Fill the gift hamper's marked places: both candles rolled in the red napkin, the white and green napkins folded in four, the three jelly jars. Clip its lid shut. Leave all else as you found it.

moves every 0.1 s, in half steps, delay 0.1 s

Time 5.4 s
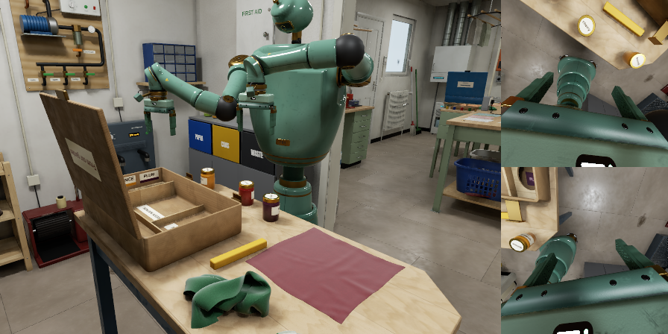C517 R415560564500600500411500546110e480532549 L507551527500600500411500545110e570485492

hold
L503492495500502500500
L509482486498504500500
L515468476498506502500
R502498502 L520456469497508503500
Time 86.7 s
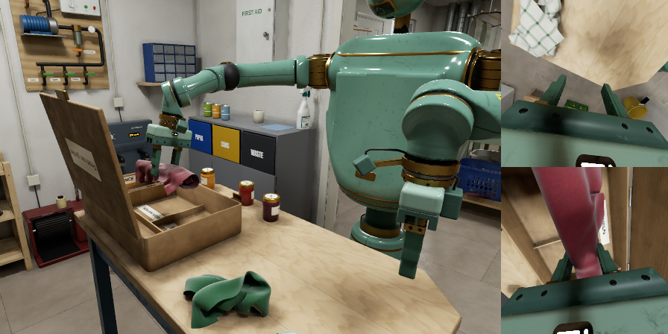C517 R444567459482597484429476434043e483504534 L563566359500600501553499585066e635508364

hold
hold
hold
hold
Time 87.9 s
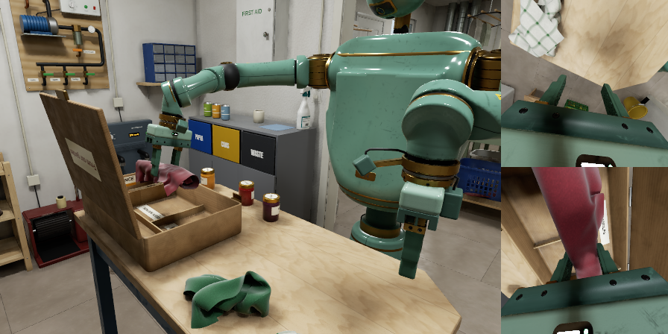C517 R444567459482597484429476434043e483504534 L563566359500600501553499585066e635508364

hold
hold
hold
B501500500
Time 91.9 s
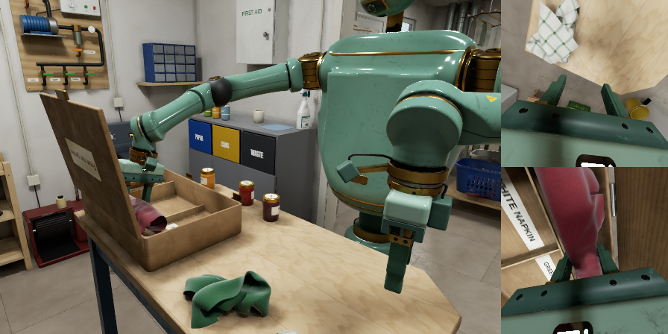C517 R426587445480596481430472434044e477515513 L555566351500600501553499585066e627508356

hold
R500504500
R500512500
R500524500
R500530500
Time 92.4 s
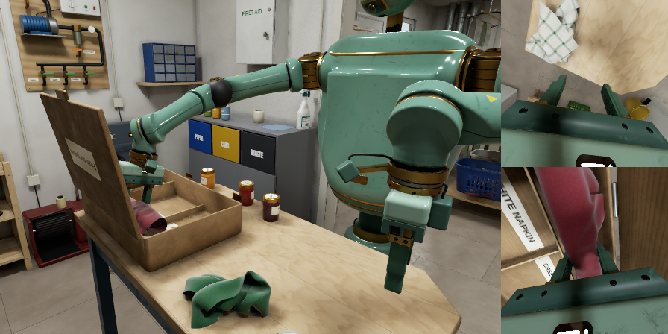C517 R426589444480596481430472435044e477516513 L555566351500600501553499585066e627508356

R502534498500500500500
R500532500
R500526502
R500516500
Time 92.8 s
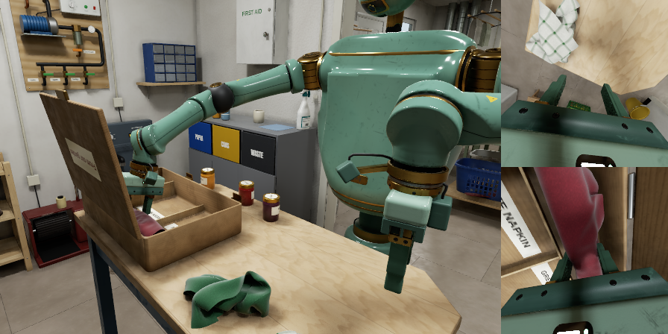C517 R426596444480596481430472435044e478520510 L555566351500600501553499585066e627508356

R502508500
hold
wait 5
R498496500
hold
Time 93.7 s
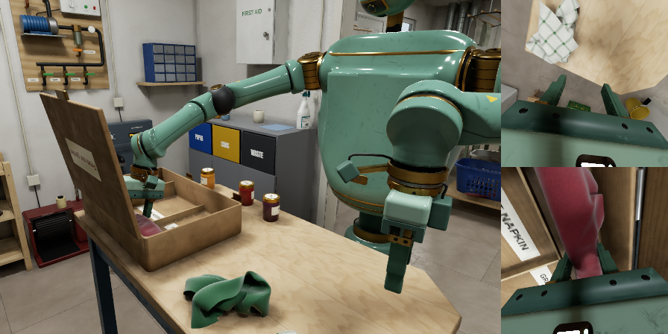C517 R426598444480596481430472434044e479521509 L555566351500600501553499585066e627508356

hold
hold
R502500502
R502502502
R500504502
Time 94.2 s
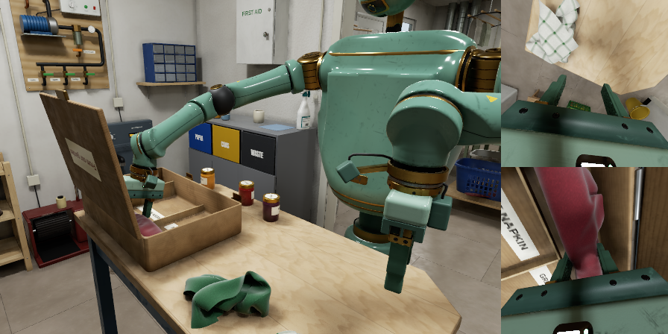C517 R426598444480596481430472434044e479521509 L555566351500600501553499585066e627508356

R500506500
R500506500
R502506500
R502504502
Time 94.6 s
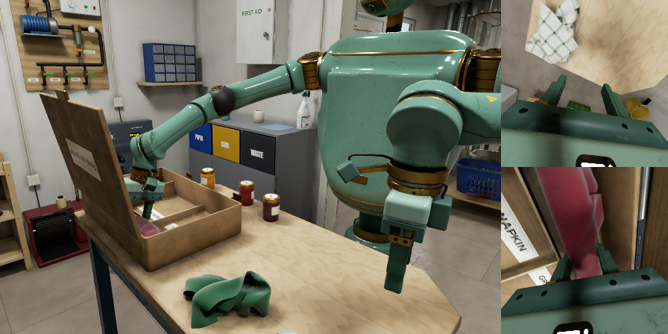C517 R426600444480596481430472435044e479522508 L555566351500600501553499585066e627508356

R502504502
R500506502
R500506500
R500506500
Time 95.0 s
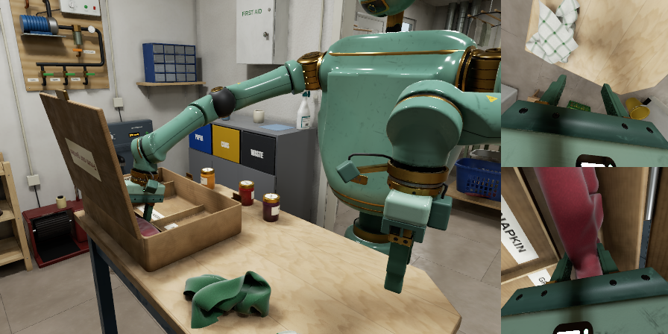C517 R426601444480596481430472434044e480523508 L555566351500600501553499585066e627508356

R502504500
R500498500
hold
hold
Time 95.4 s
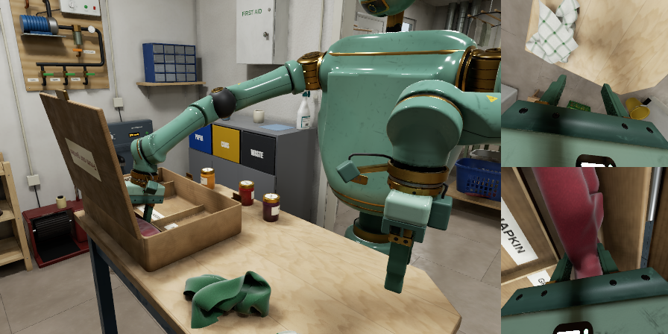C517 R426602444480596481430473434044e480523507 L555566351500600501553499585066e627508356

hold
hold
hold
hold
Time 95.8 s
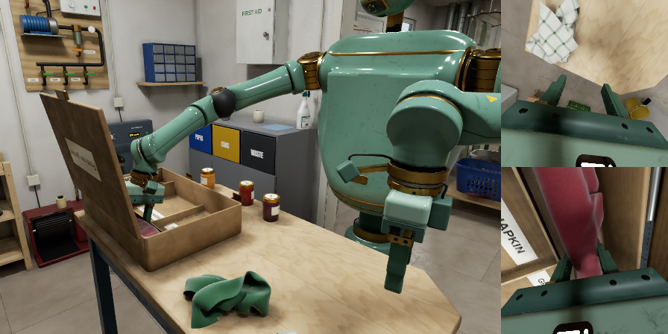C517 R426602444480596481430473434044e480523507 L555566351500600501553499585066e627508356

hold
hold
hold
hold
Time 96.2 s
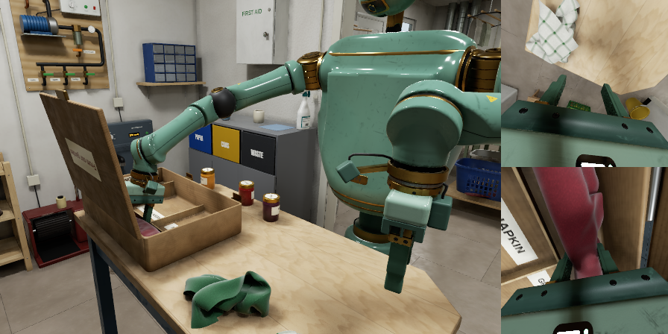C517 R426602444480596481430472434044e480523507 L555566351500600501553499585066e627508356

R502498502
R502498502500500500515
R500498500500500498506
hold
R502500500500500500500
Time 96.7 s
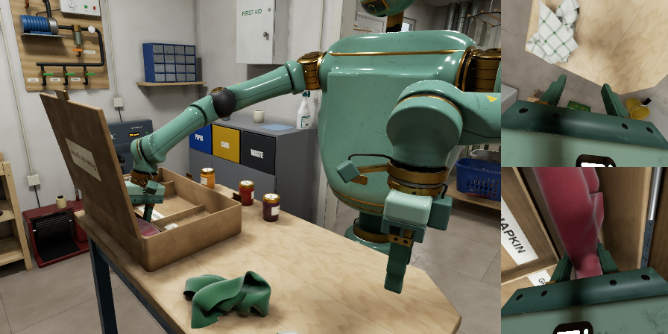C517 R426602444480596481429473435044e480523507 L555566351500600501553499585066e627508356

hold
hold
hold
hold
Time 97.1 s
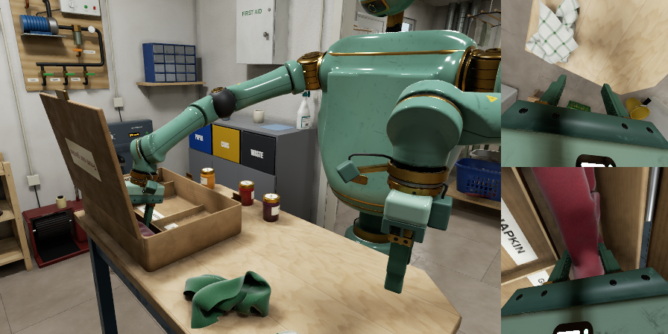C517 R426602444480596481430473435050e480523507 L555566351500600501553499585066e627508356

R500500502500500500507
hold
R500500500
hold
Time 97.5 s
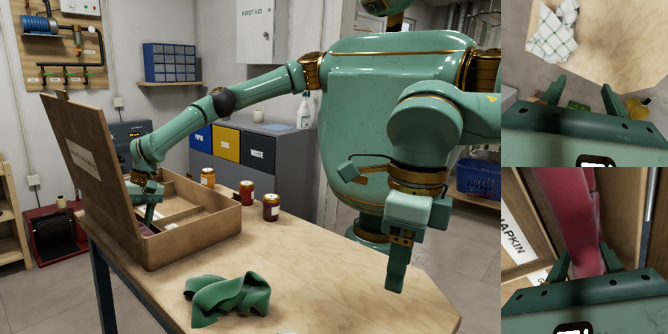C517 R426601444480596481430473434056e480523507 L555566351500600501553499585066e627508356

hold
R503492503
R506480507
R508466508
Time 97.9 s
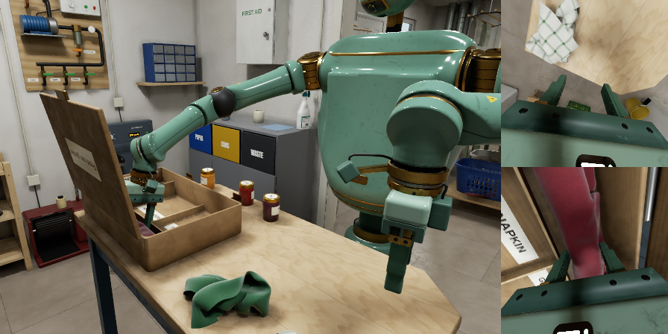C517 R426600444480596481430473434057e480523508 L555566351500600501553499585066e627508356

R510458508
R512450508
R514446509502500498500
R519446510
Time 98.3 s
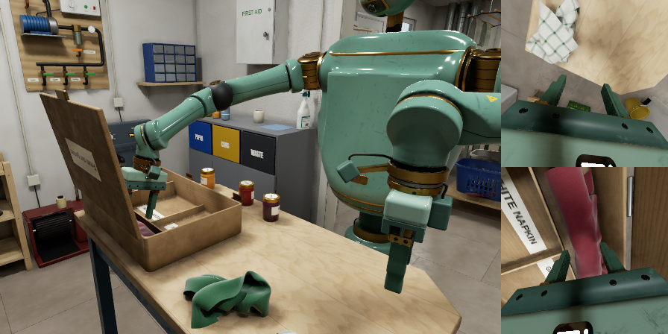C517 R428591446480596481430473435057e477518514 L555566351500600501553499585066e627508356

R523446511503502497500
R525448511503502495500
R525448511503500495500
R525448511503500495500
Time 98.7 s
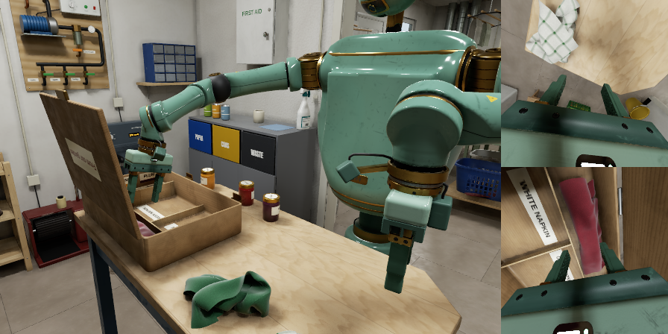C517 R433580448482597483428475435057e476512520 L555566351500600501553499585066e627508356

R525448511
R523452511503500497500
R521456510503500497500e496472509
R516466507503500495500
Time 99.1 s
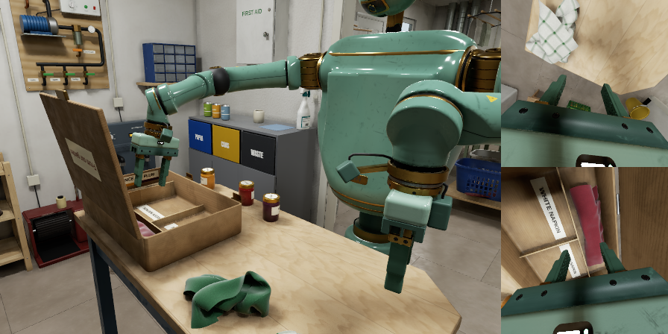C517 R437570451483597485428478434057e475507525 L555566351500600501553499585066e627508356

R512476506
R507486505
hold
hold
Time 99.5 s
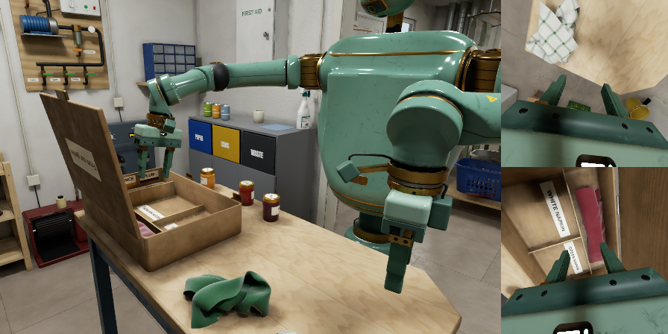C517 R439566452485598486428479434057e475504526 L555566351500600501553499585066e627508356

hold
hold
R509498496497500497500 L498502502497500503503
R521494493494500493500 L497506503493500506496
R532492489494500491500 L495512505489500507500
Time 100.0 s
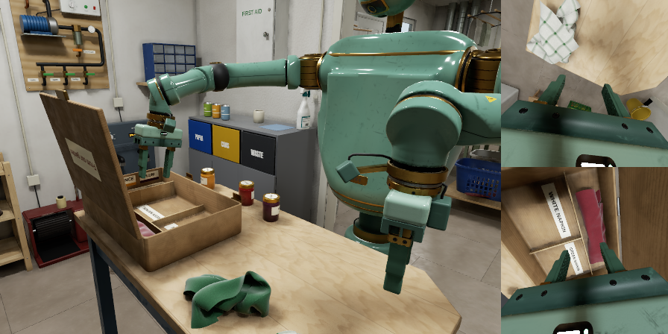C517 R441566451487598485427480434057e475504526 L555567351499600499553501585065e627508356

R540492485491498488500 L495516507487500507497
R547492483488498484500 L494516510484500510500
R551490482488498482503 L492516510482500512497
R553490482488498482500 L492518510482500512500
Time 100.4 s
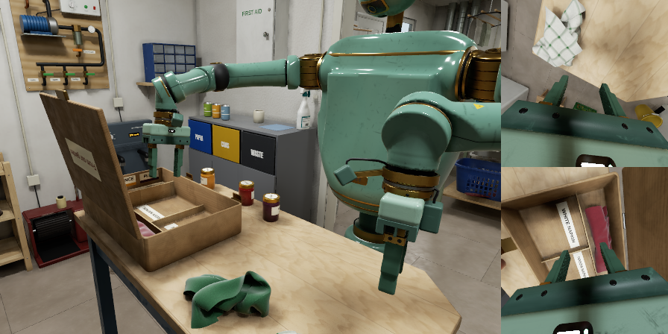C517 R449564448496598478426483435057e475504528 L553570353493599489553513584056e629510356

R553490482486498483495 L494520510482500512497
R553492482486498483500 L494520510482500512500
R553490482488498482500 L492518510482500512497
R553488482488498482500 L492516510482500512500
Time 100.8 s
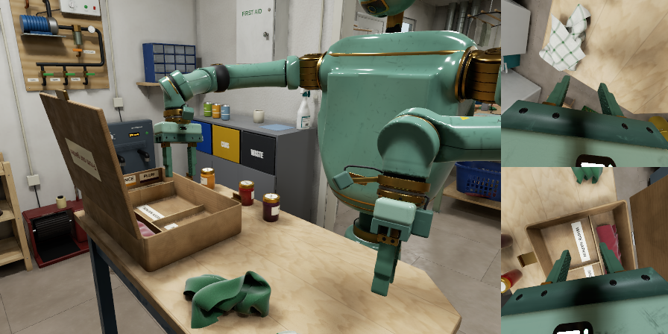C517 R462562444510594468425486435054e475505531 L551575355483595475551530581050e631514357

R553488480486496483500 L492516510482500512497
R553490480486496483500 L494518510482500512500
R553488480488498482500 L494518510480500513497
R555490481488498482503 L492516510480500513500
